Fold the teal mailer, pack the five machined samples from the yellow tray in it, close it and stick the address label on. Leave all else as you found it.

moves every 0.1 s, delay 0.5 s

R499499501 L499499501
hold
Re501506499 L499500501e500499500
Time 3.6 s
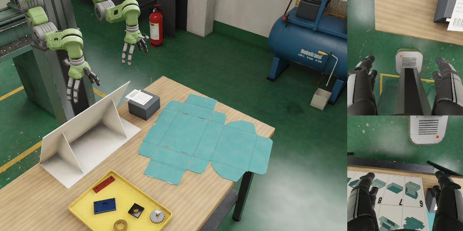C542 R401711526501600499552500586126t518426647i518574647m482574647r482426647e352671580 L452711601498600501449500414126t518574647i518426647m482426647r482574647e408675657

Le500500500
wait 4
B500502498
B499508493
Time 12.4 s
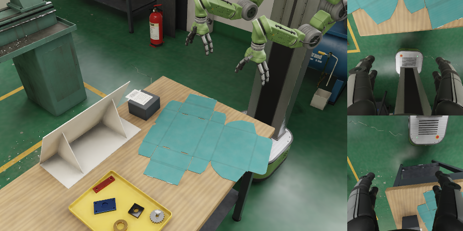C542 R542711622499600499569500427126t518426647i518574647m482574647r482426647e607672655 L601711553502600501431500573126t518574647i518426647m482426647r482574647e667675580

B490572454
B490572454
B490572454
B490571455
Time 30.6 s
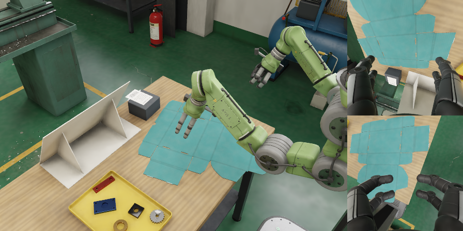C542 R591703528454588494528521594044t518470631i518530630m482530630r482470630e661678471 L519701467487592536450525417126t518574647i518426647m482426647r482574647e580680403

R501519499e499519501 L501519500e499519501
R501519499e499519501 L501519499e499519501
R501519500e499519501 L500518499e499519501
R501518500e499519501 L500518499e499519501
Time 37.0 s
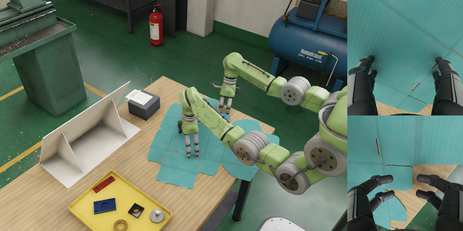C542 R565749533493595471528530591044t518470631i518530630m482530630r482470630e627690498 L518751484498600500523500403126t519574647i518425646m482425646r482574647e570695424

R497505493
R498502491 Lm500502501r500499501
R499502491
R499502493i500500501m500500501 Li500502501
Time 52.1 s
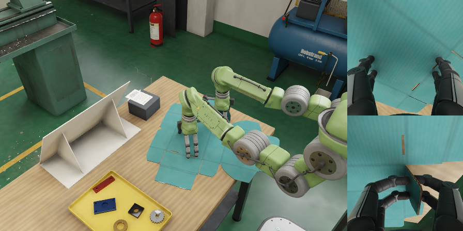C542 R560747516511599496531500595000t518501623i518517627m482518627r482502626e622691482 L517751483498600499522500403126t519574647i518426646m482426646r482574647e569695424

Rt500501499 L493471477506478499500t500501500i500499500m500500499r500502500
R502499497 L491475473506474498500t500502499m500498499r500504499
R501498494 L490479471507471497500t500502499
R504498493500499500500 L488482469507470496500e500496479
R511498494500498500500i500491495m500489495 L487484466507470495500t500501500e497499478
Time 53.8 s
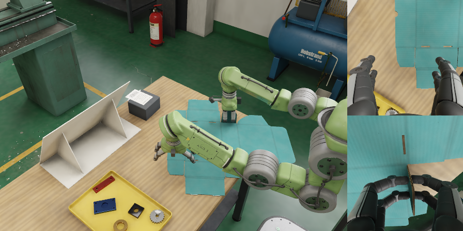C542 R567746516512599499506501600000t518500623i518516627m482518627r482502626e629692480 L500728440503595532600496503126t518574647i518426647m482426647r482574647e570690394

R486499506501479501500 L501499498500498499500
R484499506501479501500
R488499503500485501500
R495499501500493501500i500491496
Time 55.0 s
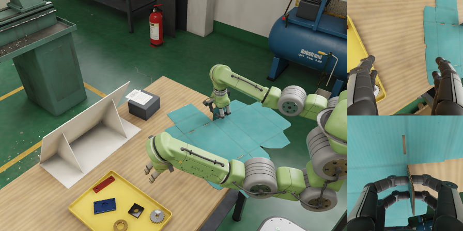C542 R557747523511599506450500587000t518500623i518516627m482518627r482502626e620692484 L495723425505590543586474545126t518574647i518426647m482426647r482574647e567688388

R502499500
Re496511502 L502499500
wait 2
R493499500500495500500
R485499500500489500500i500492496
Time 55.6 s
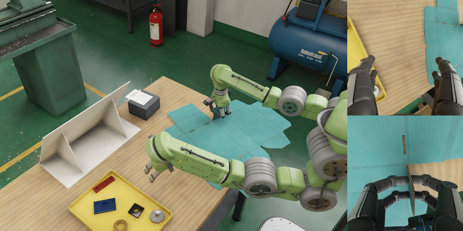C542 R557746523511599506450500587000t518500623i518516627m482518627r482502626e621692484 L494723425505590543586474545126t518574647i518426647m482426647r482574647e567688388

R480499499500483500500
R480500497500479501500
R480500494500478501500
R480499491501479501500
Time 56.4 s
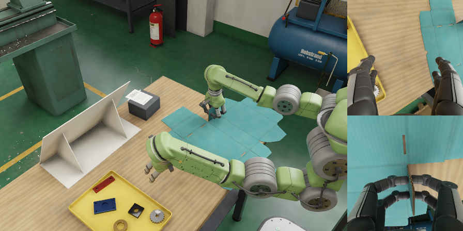C542 R548747523509599508430501572000t518500623i518516627m482518627r482502626e614691485 L494723425505590543586474545126t518574647i518426647m482426647r482574647e567688388

R485498481500478501500
R486498480500479501500
R488499478500479501500
R489499476500479501500
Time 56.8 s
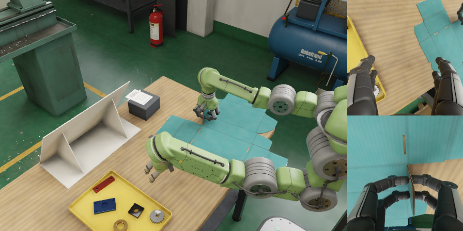C542 R540747517507599510412501548000t518500623i518516627m482518627r482502626e609690483 L495723425505590543586474545126t518574647i518426647m482426647r482574647e567688388

R489499475500479500500
R489499475500480500500r500515487
R489499474500481501500
R491500472499481501500
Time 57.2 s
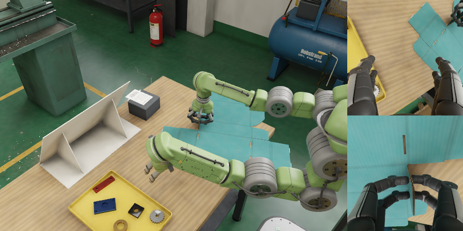C542 R533746509503599512402501519000t518500623i518516627m482518627r482502626e606690479 L495723425505590543586474545126t518574647i518426647m482426647r482574647e567688388

R493499474499481500500
R494499476500483500500
R497499485500489501500m500490495
Ri500492497
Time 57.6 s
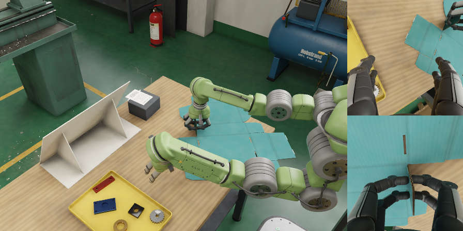C542 R528746499499599513401501489000t518500623i518516627m482518627r482502626e604691474 L495723425505590543586474545126t518574647i518426647m482426647r482574647e567688388

Re497508500
Re496507501
hold
Re497503500
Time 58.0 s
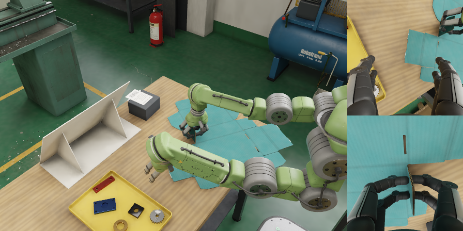C542 R524747488496599512406501465000t518501623i518516627m482518627r482502626e604692470 L495723425505590543586474545126t518574647i518426647m482426647r482574647e567688388

Re497503500
Re497503500
Re497502500
Re497502500
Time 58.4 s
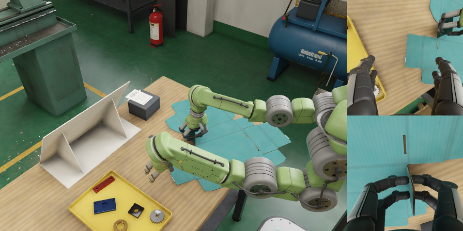C542 R524746488495599511407500464000t518501623i518516627m482518627r482502626e604693470 L495723425505590543586474545126t518574647i518426647m482426647r482574647e567688388

R502499500500499500500
R504499499500494500500
R507499498500490500500
R510499497500487500500
R512499497500486500500
R513499496500485500500
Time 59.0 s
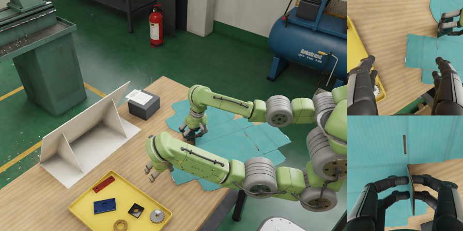C542 R524747488496599511407500464000t518501623i518516627m482518627r482502626e604693470 L495723425505590543586474545126t518574647i518426647m482426647r482574647e567688388

R513500496500485500500i500491496
R512500496500486500500r500515486
R512500497500487500500
R511499498500489500500
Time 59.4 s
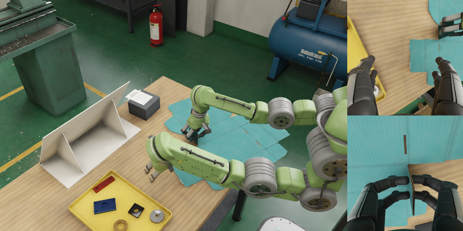C542 R527747486494599511414500449000t518501623i518516627m482518627r482502626e607697469 L495723425505590543586474545126t518574647i518426647m482426647r482574647e567688388

R510499499500491500500
R507499500500494500500
R505500500
R503499500499498500500
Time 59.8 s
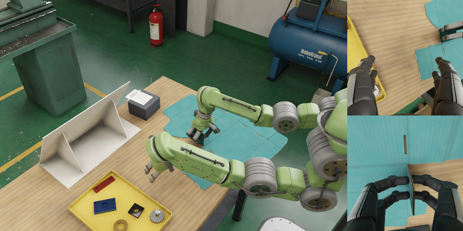C542 R532747485492599509426500433000t518501623i518516627m482518627r482502626e612701468 L495723425505590543586474545126t518574647i518426647m482426647r482574647e567688388

hold
hold
hold
hold
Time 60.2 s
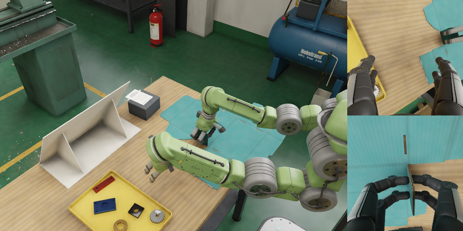C542 R535747484491599509432500426000t518501623i518516627m482518627r482502626e615703468 L495723425505590543586474545126t518574647i518426647m482426647r482574647e567688388

Rt500502498
hold
hold
R501499500500500500500
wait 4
R500499499500500500500t500501499i500496498m500494498r500508493 Lt500494500i500505500m500506500r500495500
R498499498t500500501i500499500m500499500r500501500 Lt500489500i500511500m500511500r500489500
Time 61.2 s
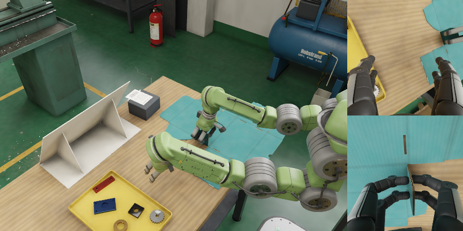C542 R535747484491599508433500426000t518501623i518516627m482518627r482502626e615703468 L495723425505590543586474545126t518574647i518426647m482426647r482574647e567688388

R497498495t500499500i500501500m500501500r500499500 Lt500489499i500511499m500511499r500489499
R495497492t500498500i500502500m500502500r500498500 Lt500491499i500510499m500510499r500490499
R493495490t500497500i500502500m500502500r500498500 Lt500493500i500510500m500511500r500490500
R491489489t500497500i500503500m500502500r500497500 Lt500495500i500512500m500512500r500488500
R489469485t500486505i500509501m500509501r500485502 Lt500495500i500512500m500512500r500488500
R491450484499504501500t500479505i500515506m500518509r500474502 Lt500494500i500511498m500512497r500489498
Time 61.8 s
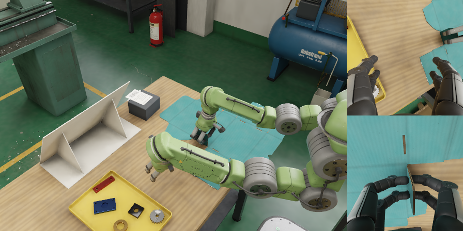C542 R534747484491599508433500426001t518500623i518517628m482519628r482502627e614702468 L495723425505590543586474545111t518564647i518437647m482436647r482563647e567688388

R507448502497521504500t500480504i500515510m500517513r500474503 Lt500492500i500512492m500512492r500488492
R526459526493540507500t500486503i500510507m500510509 Lt500491500i500513487m500513486r500487487
R539475542489552508500t500492502i500503501m500501501 Lt500491497i500512486m500511487r500488486
R543485547487557508500i500498496m500497496e537504520 Lt500491493i500504493m500504493r500496493
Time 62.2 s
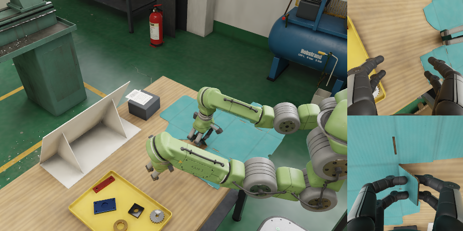C542 R530741479491599508433500426011t518494625i518521628m482523628r482496627e610697466 L495723425505590543586474545089t518556646i518450647m482450647r482550647e567688388

R542495547485558506500i500497495m500496495 Lt500491490i500503496m500503497r500497496
R539499547483558505500i500497496m500496495 Lt500488487
R538503548481558503500i500497497m500496494 Lt500489495i500506497m500506497r500494497
R538505549479556500500i500498499m500496496 Lt500502501i500501500m500501500r500499500
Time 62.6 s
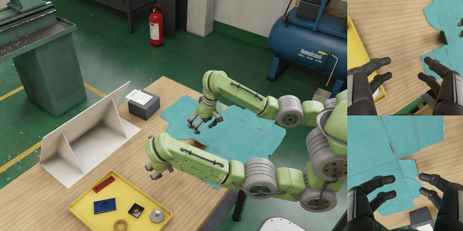C542 R536724485486599505407488464047t518472630i518535636m482539639r482472630e616691470 L494723425505590543586474545061t518545646i518467634m482467634r482533634e567688388

R539507548477555498500m500497498 Lt500502499
R539509548476555496500e518493522 L503499503t500499496i500498501m500498501
R538512546475554493500e513495525 L510501517499497495500t500495498i500506498m500506498r500493498e499504507
R536515545474553491500e505498516 L518504532498494491500t500500499i500499500m500499500r500501500e499502513
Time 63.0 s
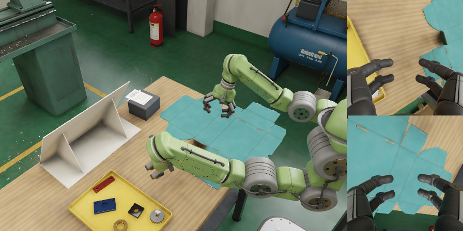C542 R551723505478598497413482546045t518470630i518531631m482533633r482471630e631692477 L495723425505590543586474545043t518530633i518471630m482471630r482529630e567688388

R535519543473552489500 L522507540497493488500t500500498
R534525542473550488500e507493532 L523507540497493488500t500500498e500497510
R529539536476542488500e505505531 L523508539497494488500
R521548528480532490500e503515528 L524508539498494488500
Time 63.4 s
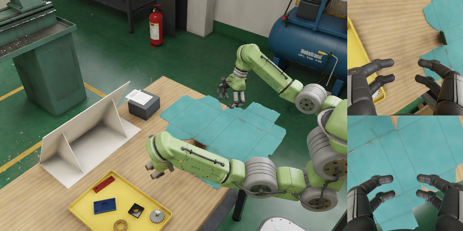C542 R567726525475595481472511595044t518470630i518530631m482530631r482471630e639689486 L496723427506590543584472546042t518530632i518472630m482472630r482528630e567688389

R512535515489518495500e501513517 L523509538498494488500
R504513505497507498500e501506505 L522509537499494489500
Re500502499 L521511536500495489500
R500499497 L522514536501495489500
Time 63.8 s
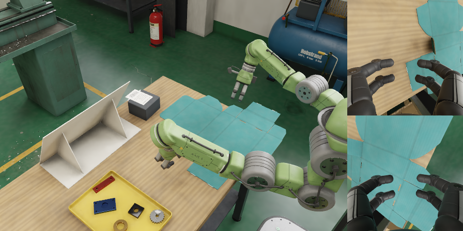C542 R580738542472589464541545579044t518470630i518530631m482530631r482471630e642687499 L505726444518590540574461555043t518530630i518470630m482470631r482530631e568687395

L521517536502496489500
L520518532504497490500
L513512520504498494500
L505504507
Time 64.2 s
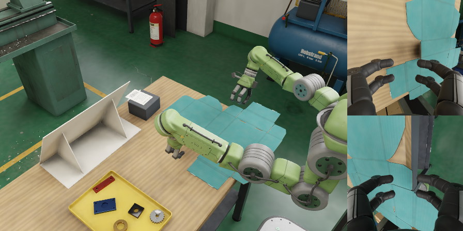C542 R583747547470586459556551566044t518470630i518530631m482530631r482471630e643690503 L515731460529587540562451562043t518530630i518470630m482470631r482530631e567687402

L501499500501500500500
L500499498
hold
hold
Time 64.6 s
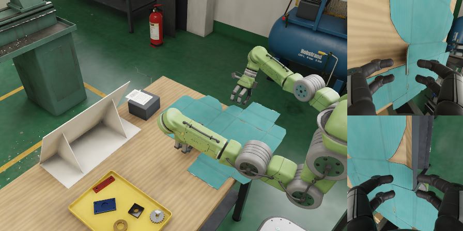C542 R583747546470587460556550566044t518470630i518530631m482530631r482471630e643691503 L523738473539581544551442563043t518530630i518470630m482470631r482530631e567689406

hold
R500499498
R500499498 L500499498
hold
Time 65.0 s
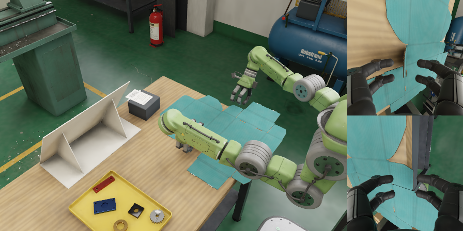C542 R583747546470587460555550566044t518470630i518530631m482530631r482471630e643691503 L523737473539581544551441562043t518530630i518470630m482470631r482530631e566689406

hold
hold
R499507498498500502500 L502503502502500499500
R497515498496500503500 L502506504503500498500
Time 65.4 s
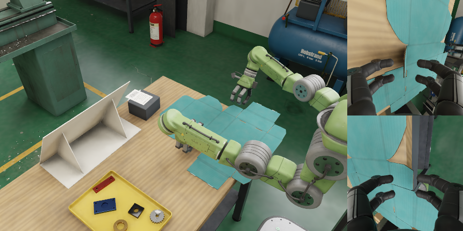C542 R583747546470587460555550566044t518470630i518530631m482530631r482471630e643691503 L523738473539581544551441562043t518530630i518470630m482470631r482530631e566689406

R497519498495500504500 L503507506504499497500
R497517499496500504500 L502506507504499497500
R499511498
R499503497 L502501501
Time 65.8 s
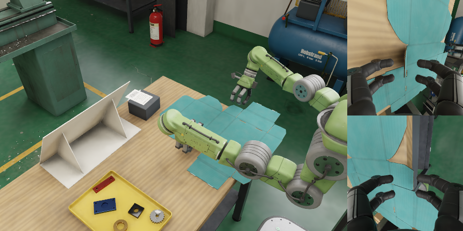C542 R583748546469586459555551566044t518470630i518530631m482530631r482471630e643691503 L523738473539580545551440562043t518530630i518470630m482470631r482530631e566690406

R494499490500500501500 L504503503502500499500
R489498483 L506507506503500498500
R490492485498500502500 L506506508
R494486493496500503500 L505503508501500499500
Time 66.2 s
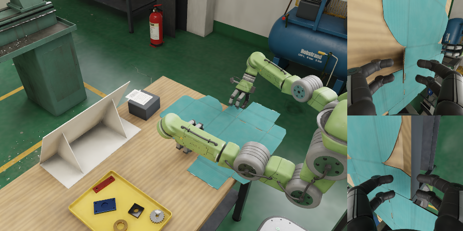C542 R581755546465582454552557563044t518470630i518530631m482530631r482471630e642694506 L523741476542577549548436559043t518530630i518470630m482470631r482530631e565691407

R497482498493500505500 L506500507
R496481499492500506500 L507498505
R493479497494500505500 L506496505
R490478494496500504500 L505497504
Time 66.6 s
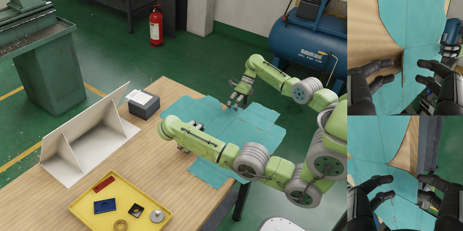C542 R578754541464581453552559562044t518470630i518530631m482530631r482471630e642694503 L525743478543575551547433558043t518530630i518470630m482470631r482530631e566693407

R488481492499500501500 L504497503
R487486492502500499500 L503498502
R492492494
Ri500499499e497518500
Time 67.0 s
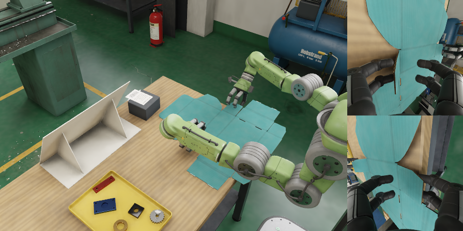C542 R575747540459574446547568557044t518470630i518531631m482531631r482471630e641690506 L527743481544574551547433558044t518530630i518470630m482470631r482530631e567693408

Re498519502
Re498519502
Ri500499500e498519502
R500499499
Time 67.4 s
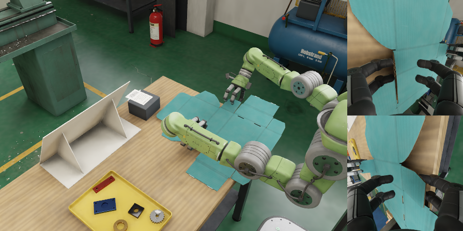C542 R571741537459574447547567557044t518470630i518531631m482531631r482471630e640687504 L528742483544574551547433558044t518530630i518470630m482470631r482530631e567693409

R500500500499500500500t500505500i500500501m500495499r500504500 L500500498t500493500i500505500m500505500r500495500
R501501501497499502500m500495499 L499501497498500501500
R503502503496499503500t500504500m500499500r500504500e499504509 L499502496497500501500i500499500m500505500r500495500e498498502
R503502503496499504500t500502500m500502500r500504500 L499503495496500501500i500497500m500505500r500495500e498498502
R503501503496499504500t500502500i500500499m500502500r500504500 L498503495497500501500m500505500r500495500
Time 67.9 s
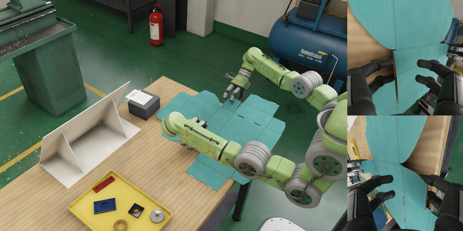C542 R571741537459574447547567557044t518470630i518530630m482531631r482471630e640687504 L528742483544574551547433558044t518530630i518470630m482470631r482530631e567693409

R503501503495500504500r500504500 L497502495497500502500t500499500m500505500r500495500
R503502503495500503500t500502500r500504501 L497503495496500501500t500498500m500505500r500495500
R503502502496499503500t500502500r500504501 L498503495496500501500t500497500m500505500r500495500
R503502502496499504500r500505500 L498503494497500501500m500505500r500495500
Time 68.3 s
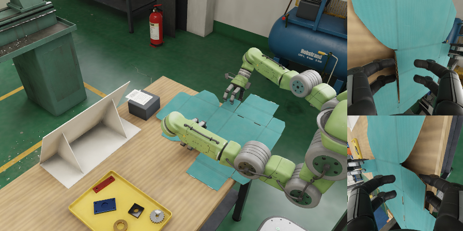C542 R571742538457570443545571554039t518475630i518530631m482528631r482475630e639688507 L528743481543576549548435559035t518523630i518472631m482475631r482525631e567692409

R503502503496500504500t500502500r500505500 L498503494497500502500t500498500m500505500r500495500
R503501503497500503500r500505500 L498502495497500501500t500498500m500505500r500495500
R502500501r500505500 Lt500497500m500505500r500495500
Rt500501500r500505500 Lt500497500m500505500r500495500
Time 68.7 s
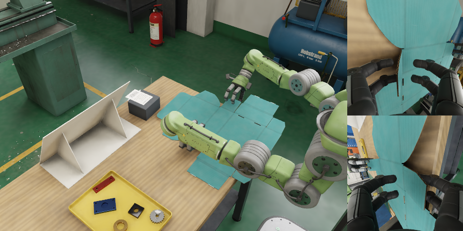C542 R572743540455564438541577550037t518477630i518530630m482530631r482479631e639688511 L526744480542579545548439563035t518521630i518470631m482481631r482519631e566692409

R501500498500500500500t500502500r500505500 Lt500497500m500505500r500495500
Rr500505500 Lt500497500m500505500r500495500
Rt500502500r500505500 Lt500497500m500505500r500495500
Rt500502500r500505500 Lt500497500m500500499r500500499
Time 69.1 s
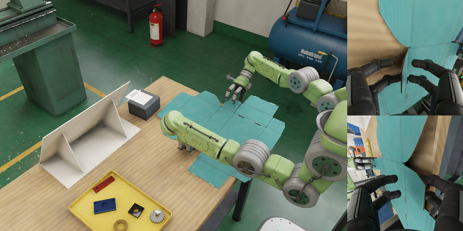C542 R573744541452559435537581546035t518479630i518530630m482530631r482484631e639688514 L525745478541581542549442565033t518519630i518470631m482486631r482514631e566691410

Rt500502500r500504500 Lt500497500m500500499r500500499
Rt500502500 Lt500497500
Rt500502500 Lt500497500
Rt500502500 Lt500497500
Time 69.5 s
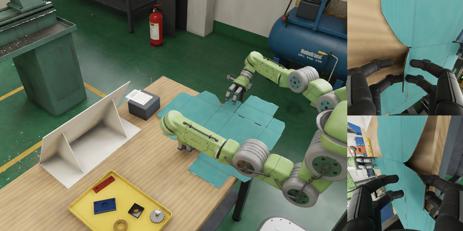C542 R573744541452558435536581546033t518481630i518530630m482530631r482491631e639688514 L525746478541582541549442565029t518515630i518470631m482491631r482508631e566691410

Rt500502500 Lt500497500
Rt500502500 Lt500497500
Lt500499500
Rt500502500 Lt500498497i500508497m500508495r500493496
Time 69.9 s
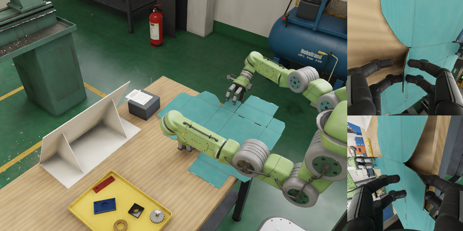C542 R573744541452558435536581546030t518484631i518530630m482530631r482495631e639688514 L525746478541582541549442565024t518510630i518470631m482491631r482508631e566691410

R501498498 Lt500493494i500517493m500517489r500485490
Lt500488490i500524488m500523483r500479484
Rt500501500 Lt500489492i500517492m500522484r500480485
Rt500501500 Lt500491494i500507498r500481486
Rt500502500 Li500502501
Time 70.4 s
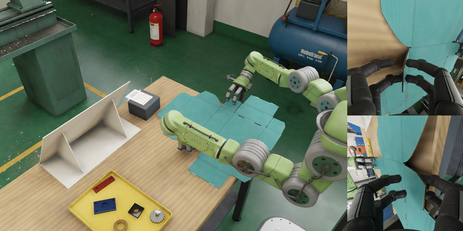C542 R573744541452558435536581546028t518487631i518530630m482530631r482496631e639688514 L525746478541582541549442565020t518508630i518471630m482491631r482507630e566691410

Lr500480486
Li500503499
Rt500501500
hold
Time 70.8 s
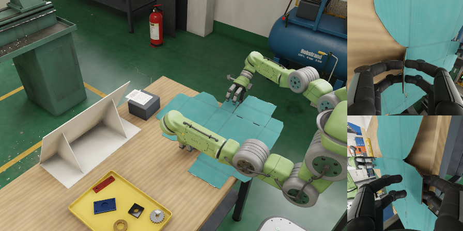C542 R573744541452558435536581546027t518488631i518530630m482530631r482496631e640688514 L525746478541581541550442565000t518505628i518489622m482491630r482506629e566691410

Rt500501500
Rt500497499i500497499m500497499r500503498
Rt500502497i500490497m500490496r500509494 Li500504498
Rt500507494i500482493m500482492r500515489 Lt500493494
Rt500512492i500478490m500478489r500518486
Rt500508495i500485493m500484493r500513491
Rt500503498m500487494 Lm500523483r500481485
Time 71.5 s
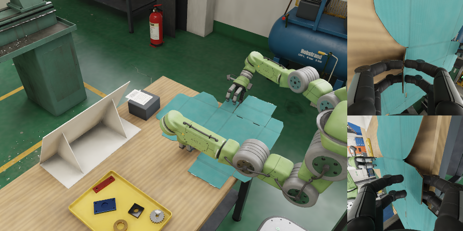C542 R573744541452558435536581546024t518490630i518530630m482530631r482496630e640688514 L525746478541581541549442565000t518505628i518489623m482491630r482506630e566691410

Rt500500501i500490495r500514489
Lt500493495
R504500497505500497500e502506492
R507502495509501493500e504512482
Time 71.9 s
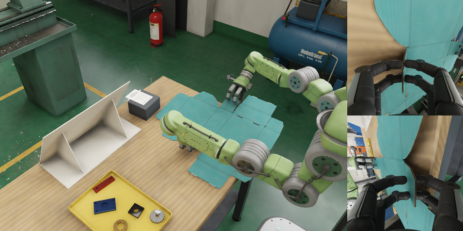C542 R573744541452558434536581546001t518500623i518517626m482518626r482502626e639688514 L525746478541581541549442565000t518505628i518489623m482491630r482505630e566691410

R508502493512501491500e505511478
R507502493513501491500e503506478 Le498499501
R503504494517501488500
R499506496521500484500
